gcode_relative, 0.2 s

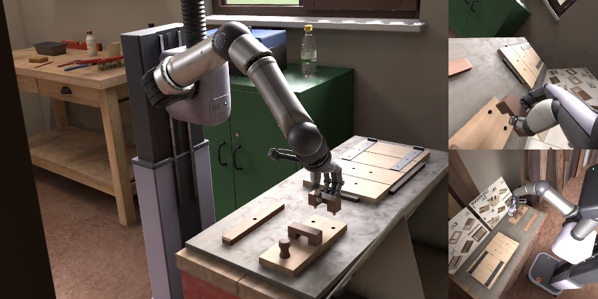R 535 -119 108, 0 0 -100, 1 100 0, 19, tips 13 22 104, 17 54 105, 4 54 105, -10 53 102. Base. Camera 1074 -1046 648, -63 69 -36, 76 65 -7

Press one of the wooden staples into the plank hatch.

G91 G1 X-7.2 Y29.9 Z-0.2 A0.1 B0.1 C0.5 S4.6
